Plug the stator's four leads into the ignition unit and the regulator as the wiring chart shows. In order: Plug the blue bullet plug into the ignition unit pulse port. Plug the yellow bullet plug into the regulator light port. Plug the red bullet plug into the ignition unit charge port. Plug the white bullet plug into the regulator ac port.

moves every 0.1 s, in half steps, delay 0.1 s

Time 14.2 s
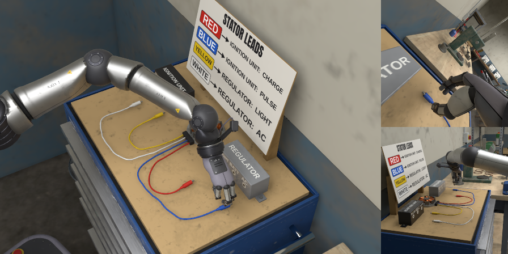C544 R520748449501600503540502408028t513519604i520559605m505560605r492534556e441692506

R497502500t500501500i500499500m500498500
R498508499t500503500m500499500r500500499
R500520497t501514497i500494499m500494498r500500498
R500528497498498499500t500503500i500499500m500499500r500500499
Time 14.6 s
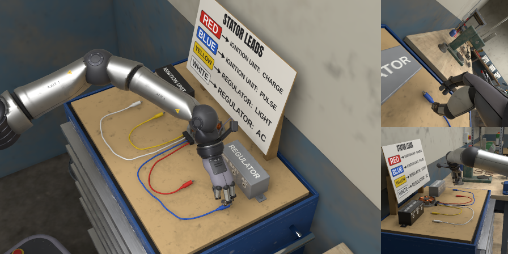C544 R520748449501600503540502408025t513520604i520558605m505558605r492534556e441693506

R501534496t501513497i499494499m500493498r500500499
R501534496t499495502i500501501m500501502r500500501
R501530496t500504499i500498500m500498500r500500499
R500526497t499493502i501502501m500503502r500500501
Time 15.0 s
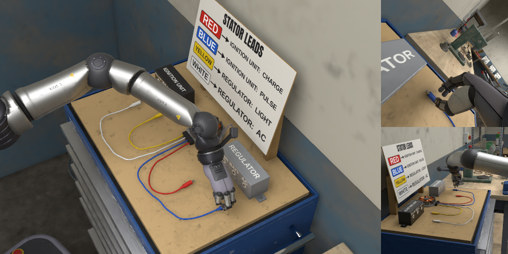C544 R521754448502600502541501409014t513528603i519555605m505554604r492534555e442695506

R500518497t500495501
R498512499
R500506500i500501500m500501500
hold
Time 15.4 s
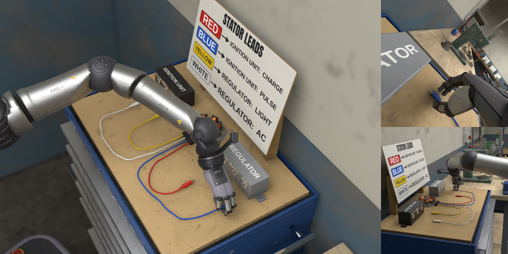C544 R521757448502600502541501409021t513523604i520556605m505556606r492534555e443697505

hold
R497498500
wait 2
R496498502
R496500502
R494502501
R494504501
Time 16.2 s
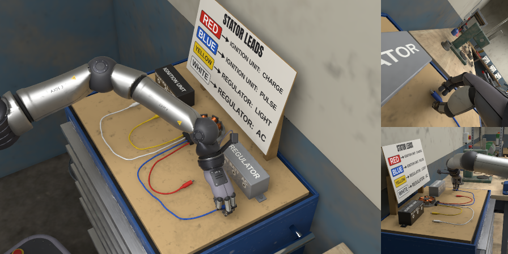C544 R521757448502600502541501409022t513522604i520556605m505557605r492534555e443697505

R494504501
R496504502
R497502500
R497502500
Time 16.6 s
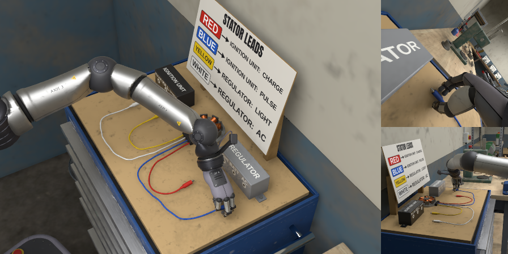C544 R521758448502600502541501409022t513522604i520556605m505557605r492534555e443698506

hold
R497502500
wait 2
Rt500505500i500495500m500495500
hold
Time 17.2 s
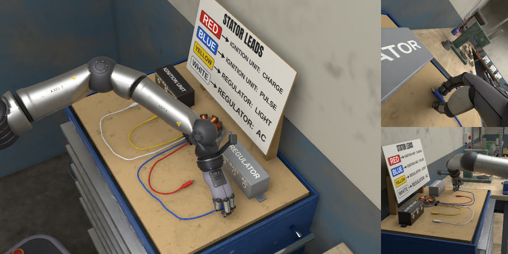C544 R520759448502600502541501409022t513522604i520556605m505557605r492534555e443698506

R498500499i500495500m500495500
Rt500506500i500495500m500495500
Rt500506500i500495500m500495500
R498500499t500506500i500495500m500495500
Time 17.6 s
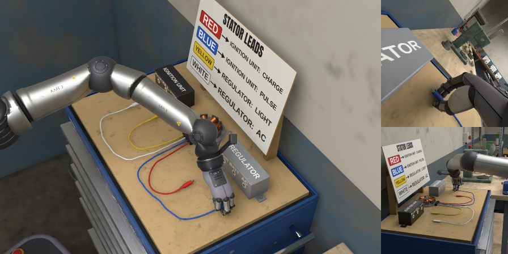C544 R520759448502600503541502409012t513526605i520550605m505550606r492534555e443698505

Rt500507500i500494500m500494500
R497500500t500506498i500498499m500498499
R497500500t501514495i499495498m500495497r500500498
R497500500t502521491i498492496m499492495
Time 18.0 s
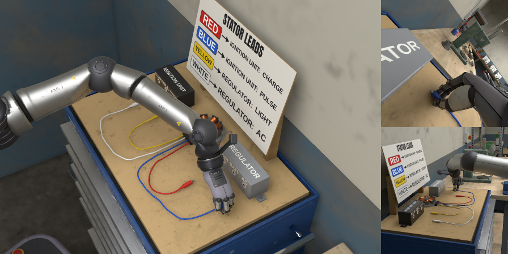C544 R520758448502600503541502409008t513527606i521547606m506548606r492534555e443698505

Rt502523491i498491496m499491495r500500497
Ri497489496m499490495
Rm499489495r500500498
Rr500500498
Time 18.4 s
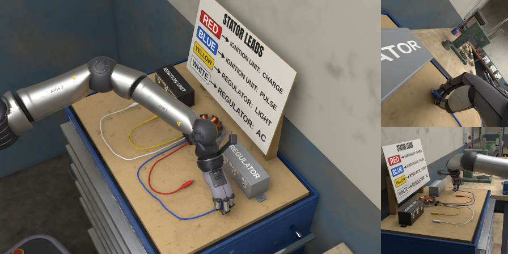C544 R520759448502600502541501409006t513529605i520547606m505548605r492534552e443698506

Rr500500498
hold
Rr500500498
hold
R497500500
Rr500501498
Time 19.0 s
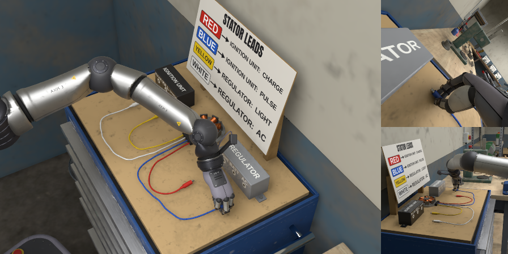C544 R520759448502600502541501409006t512529605i519547606m505547606r492534549e443698506

hold
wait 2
R497498500t502521492r500501499e502490494
Re502470484
Re503454474
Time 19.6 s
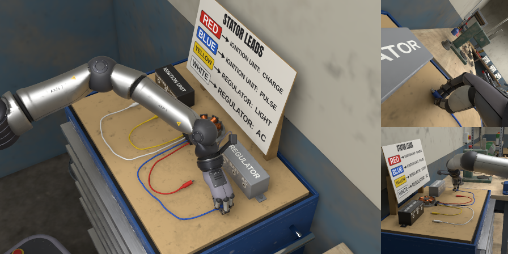C544 R520759448502600502541501409006t512529605i519547606m505547606r492535547e443698506

Re503444464
Re504446460
Re504450457
Re503454454
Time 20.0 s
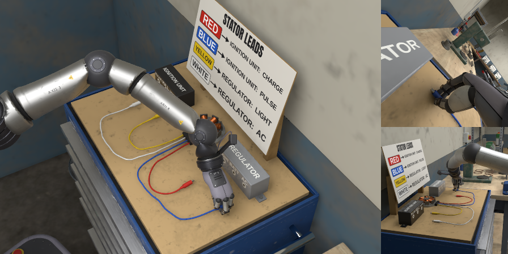C544 R520759448502600502540501409006t512529605i519547606m505547606r492536547e443690501

Re503458451
Re503462448
Re502464446
R499496502e503470448
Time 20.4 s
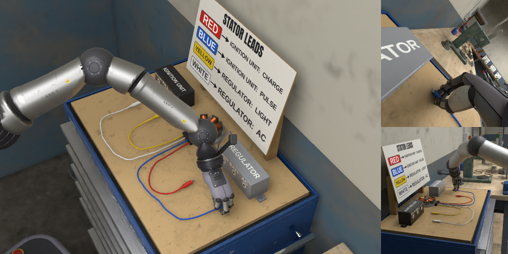C544 R520759448502600502541501409006t512529605i519547606m505547606r492536547e443682494

R499486502e498474460
R500472500
R497454500
R493440502500498500500
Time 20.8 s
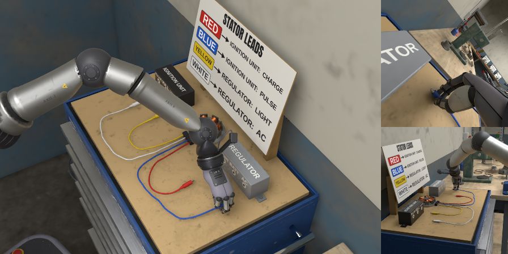C544 R521756448502600502541501409006t512529605i519548606m505547606r492536547e443678487

R487434507
R479430514500496500500
R468432521
R460432527500496500500
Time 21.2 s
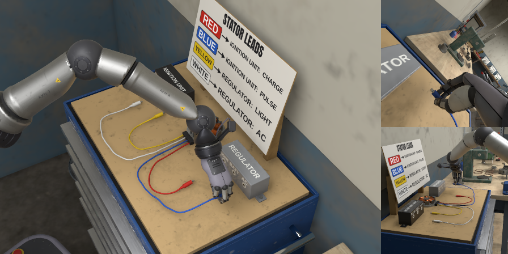C544 R519746449502600503542502409006t512529605i519548606m505548606r492536547e439672487

R454438532
R454444535500496500500
R455454538t502520492i498488495
R458462540500496500500
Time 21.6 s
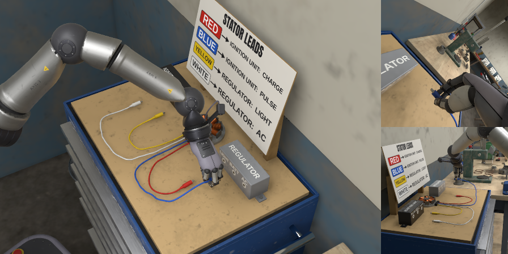C544 R512737454502600503544501410005t512529605i519548606m505548606r492536547e432663490

R461468543
R461472546
R461476549500498503500
R462478551500496503500
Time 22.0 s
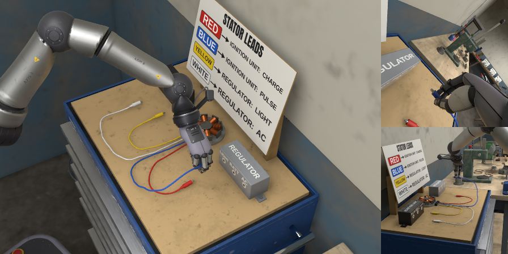C544 R506732461502600503545501411005t512529605i519547606m505547606r492536547e425658495

R461480553
R461480556500496500500
R460482557e459482523
R460484560
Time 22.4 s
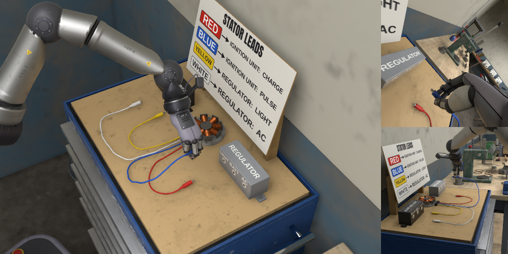C544 R500729470501600503547502412005t512529605i519547606m505547606r492536547e418655499

R460486563500498500500
R459486567500496500500
R460488570
R461490571t501519493m500489494e461494520
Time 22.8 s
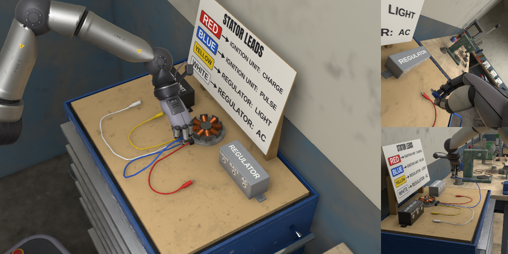C544 R495727480502600503548501412005t512529605i519547606m505547606r492536547e411653504

R466494565500498500500
R471496556
R476498543
R482498532502498501500
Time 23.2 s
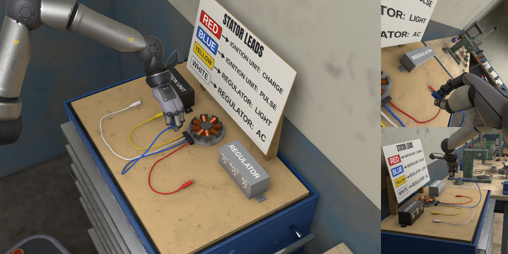C544 R490726490502600502549501413005t512529605i519546605m506547605r492536547e406653507

hold
R494498508
Rt502521492i499490495
hold
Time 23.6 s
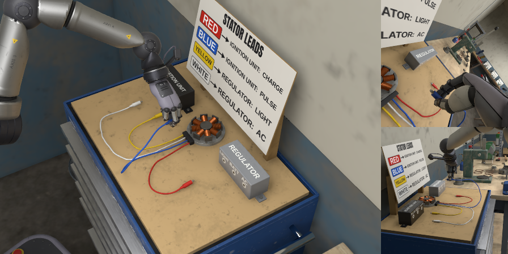C544 R488726493501600503550502413005t512529605i519546605m506547605r492536547e404653508

hold
Rt503521492i498491496
hold
hold
hold
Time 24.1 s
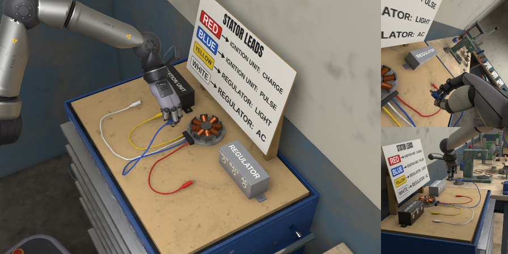C544 R488726493501600503550502413005t511528605i521546605m506547605r492536547e404653508

R491498511
R485500522
R476500540
R468500554t504521492i497492497
R461502561e472500516
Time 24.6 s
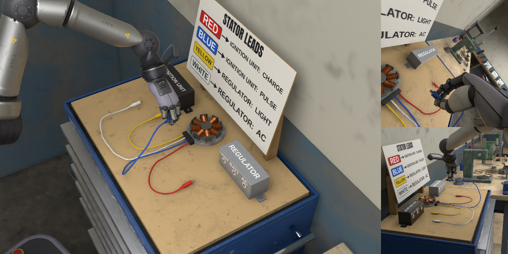C544 R487726495501600503550502413005t511528605i521546605m506547605r492536547e402653510

R459502564e475496509
R459504562e480494499
R460504560e484494498
R460508560e488494496
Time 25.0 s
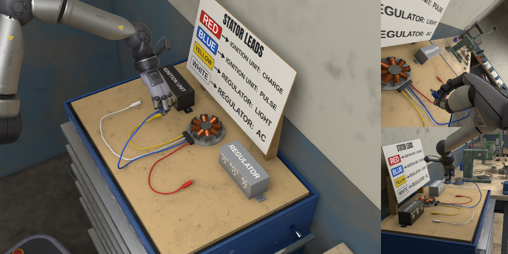C544 R481727505501600503550502413006t513528605i519547605m506547605r492536547e398653512

R460506563e492494497
R460508563e495496496
R461508561e498498496
R460510560e500500497
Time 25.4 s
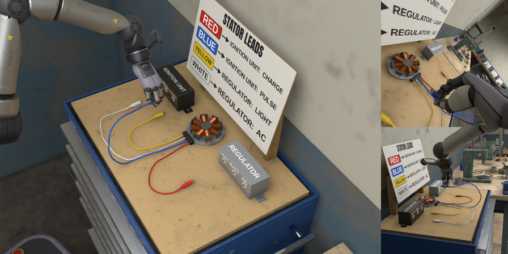C544 R475728515501600503550502413006t513528605i519547605m506547605r492536547e396652511

R460512560e504500498
R461512559498500499500e506500499
R460512557e508502499
R461514556e510504500
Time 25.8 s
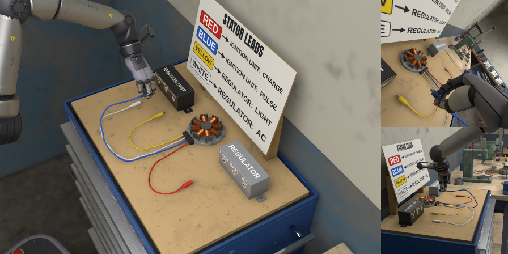C544 R469730525501600503550502413006t513528605i519547605m506547605r492536547e397652511

R460516557e513506503
R459520554e516508505
R461524553e518510507
R461528553e521512509
